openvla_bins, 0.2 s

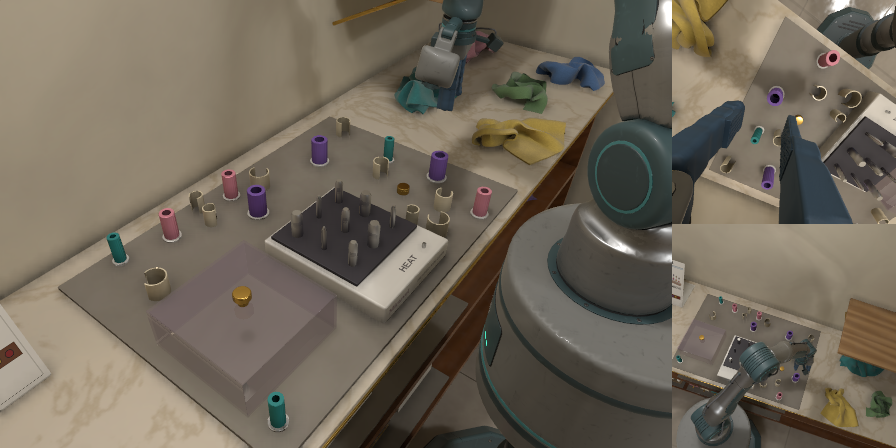R 225 -247 1092, -1 76 65, -39 59 -70, 49. Camera 727, 1 -76 -65

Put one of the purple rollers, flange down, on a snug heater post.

128 135 135 128 128 128 139
